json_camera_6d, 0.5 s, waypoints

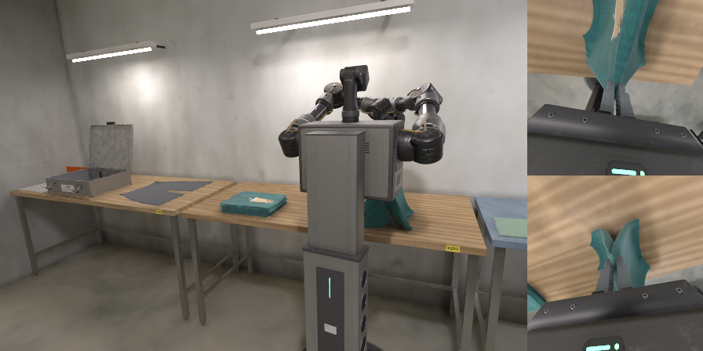R 677 -79 1745, 6 97 23, 83 8 -56, 8. L 557 -32 1570, 6 97 22, 83 8 -56, 6. Base. Camera 646, -6 -97 -23
{"right": {"position": [0.677, -0.079, 1.745], "rotation": [0.561, -0.219, 0.799, 0.826, 0.081, -0.558], "gripper": 0.008}, "left": {"position": [0.557, -0.032, 1.570], "rotation": [0.560, -0.216, 0.800, 0.827, 0.080, -0.557], "gripper": 0.006}, "base": [0.000, 0.000, 0.000]}

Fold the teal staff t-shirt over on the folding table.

{"right": {"position": [0.674, -0.130, 1.734], "rotation": [0.560, -0.220, 0.798, 0.826, 0.081, -0.558], "gripper": 0.004}, "left": {"position": [0.554, -0.082, 1.559], "rotation": [0.560, -0.215, 0.800, 0.827, 0.079, -0.557], "gripper": 0.007}, "base": [0.000, 0.000, 0.000]}
